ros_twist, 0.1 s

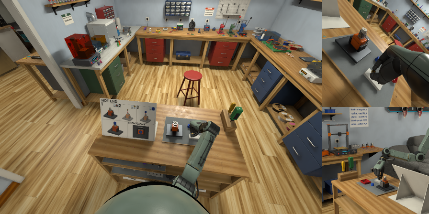R 578 -338 61, 0 0 -100, 100 0 0, 2, tips 19 41 148, 22 70 150, 8 54 76, -14 52 68. Base. Camera 110 -14 865, 69 -12 -71, -17 -98 0

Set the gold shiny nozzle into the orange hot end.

twist: {linear: {x: 0.000, y: 0.000, z: 0.067}, angular: {x: 0.00, y: 0.00, z: 0.00}}
gripper: {position: 0.000}
thumb: {thumb_x: 0.000, thumb_y: 0.000, thumb_z: 0.000}
index: {index_x: 0.000, index_y: 0.000, index_z: 0.000}
middle: {middle_x: 0.000, middle_y: 0.000, middle_z: 0.000}
ring: {ring_x: 0.000, ring_y: 0.000, ring_z: 0.000}
cmd_vel: {linear: {x: 0.000, y: 0.000}, angular: {z: 0.00}}
